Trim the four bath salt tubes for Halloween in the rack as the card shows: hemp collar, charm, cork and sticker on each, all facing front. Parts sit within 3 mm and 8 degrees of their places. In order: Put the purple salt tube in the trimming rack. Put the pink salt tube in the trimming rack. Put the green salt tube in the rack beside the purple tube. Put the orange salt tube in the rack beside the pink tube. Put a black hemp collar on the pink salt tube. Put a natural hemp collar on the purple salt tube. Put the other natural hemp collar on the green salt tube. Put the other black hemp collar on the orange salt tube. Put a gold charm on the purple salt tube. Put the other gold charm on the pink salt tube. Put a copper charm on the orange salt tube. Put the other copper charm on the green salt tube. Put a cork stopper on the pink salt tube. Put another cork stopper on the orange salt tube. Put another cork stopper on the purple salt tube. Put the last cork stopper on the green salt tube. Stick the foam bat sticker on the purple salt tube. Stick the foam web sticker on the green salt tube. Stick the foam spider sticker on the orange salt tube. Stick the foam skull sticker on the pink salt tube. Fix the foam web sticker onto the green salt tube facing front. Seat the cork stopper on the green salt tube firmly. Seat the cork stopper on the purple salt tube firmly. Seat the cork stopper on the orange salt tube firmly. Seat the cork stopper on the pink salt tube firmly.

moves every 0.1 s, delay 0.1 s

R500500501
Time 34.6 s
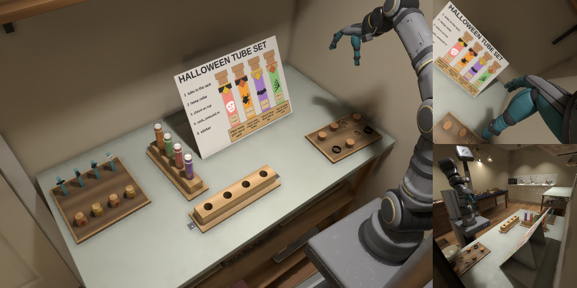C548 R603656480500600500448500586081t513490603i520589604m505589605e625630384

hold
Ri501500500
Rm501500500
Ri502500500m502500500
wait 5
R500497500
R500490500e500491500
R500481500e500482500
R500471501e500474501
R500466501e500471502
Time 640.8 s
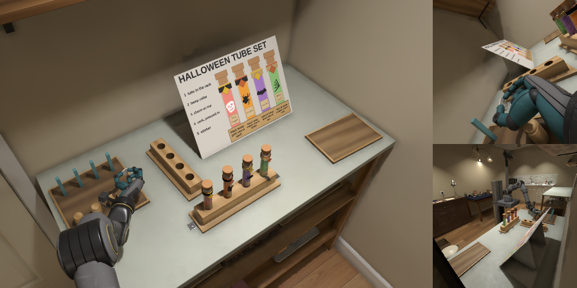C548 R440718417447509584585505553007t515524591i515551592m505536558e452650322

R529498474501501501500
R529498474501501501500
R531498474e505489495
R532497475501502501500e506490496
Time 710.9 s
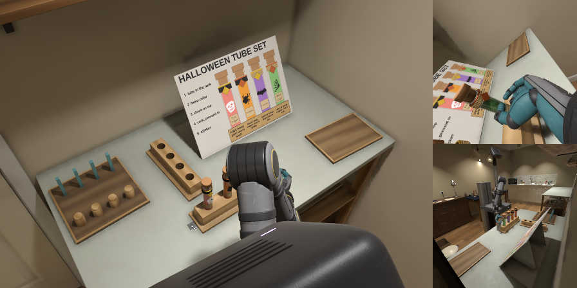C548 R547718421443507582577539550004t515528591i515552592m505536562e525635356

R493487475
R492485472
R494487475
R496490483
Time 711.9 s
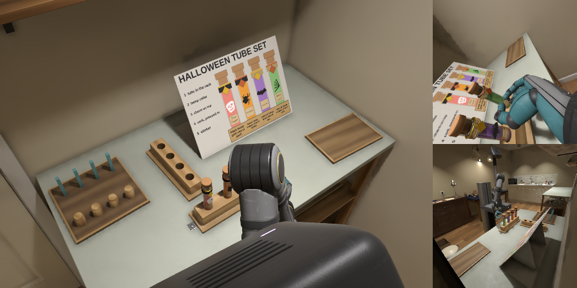C548 R545712410443507582577540550004t515528591i515552592m505536562e525628349

R500501500
R500502501
hold
R499502501
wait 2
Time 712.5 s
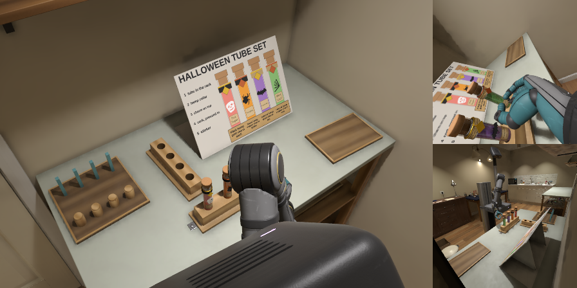C548 R545713410443507582577540550004t515528591i515552592m505536562e525628350

R500500500
hold
R503500501500499499500t500494500i500505500
R509501502500496496500t499489500i499510500
R516503505500493492500t498485500i498515499
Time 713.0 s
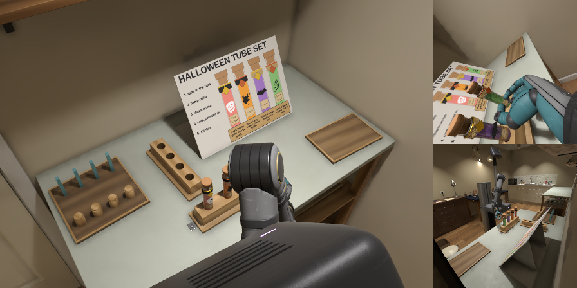C548 R545713410443507582577539550007t515525591i515554592m505536562e525628350

R524504507500490489500t498484502i498516502
R529505508500487486500e510517518
R532506508500486484500t500493502
R533506508500485483500
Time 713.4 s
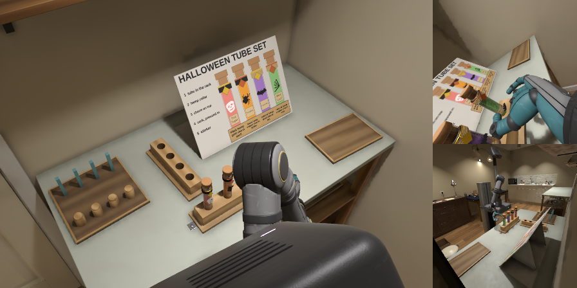C548 R552715412436514576575531558032t513509593i513571594m505536562e528631353

R533505508500485483500
R530504507500486485500
R526504505500488487500
R520503503500491490500
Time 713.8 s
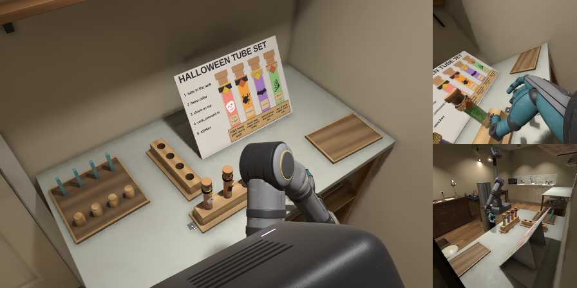C548 R561717414429525565570518569034t513507593i513572594m505536562e532637359

hold
hold
hold
hold
